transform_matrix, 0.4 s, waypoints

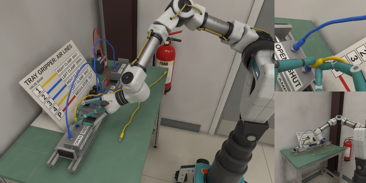R 729 237 126, 82 33 -46, 49 -83 27, 7, tips 0 -16 198, -3 4 196, -9 2 200. Camera 330 738 740, 21 -76 -62, -96 -27 1
matrix: 0.291 0.486 0.824 0.729 0.445 -0.831 0.333 0.237 0.847 0.270 -0.459 0.126; gripper: 0.007; thumb: 0.000 -0.016 0.198; index: -0.003 0.004 0.196; middle: -0.009 0.002 0.200

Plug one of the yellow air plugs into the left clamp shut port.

matrix: 0.297 0.484 0.823 0.729 0.456 -0.829 0.324 0.237 0.839 0.279 -0.467 0.124; gripper: 0.022; thumb: 0.000 0.003 0.192; index: -0.021 -0.012 0.185; middle: 0.021 -0.012 0.185
